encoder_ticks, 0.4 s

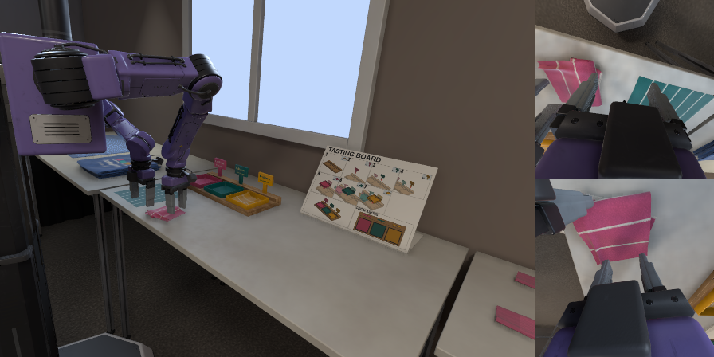R joints 100 -9 45 97 -71 -51 -10, 348 51 37, 0 0 -100, 84 54 0, 50. L joints 37 57 93 136 9 102 72, 249 160 43, -2 4 -100, -39 92 4, 90. Torso joints 844. Base. Camera 87 -959 473, 51 81 -29, 85 -51 8
3181,1950,2561,3150,1246,1472,1931,50,2475,2698,3112,3593,2156,3213,2867,90,844,0,0,2048

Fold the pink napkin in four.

3174,1940,2562,3139,1249,1470,1928,50,2472,2701,3105,3592,2152,3208,2863,90,844,0,0,2048
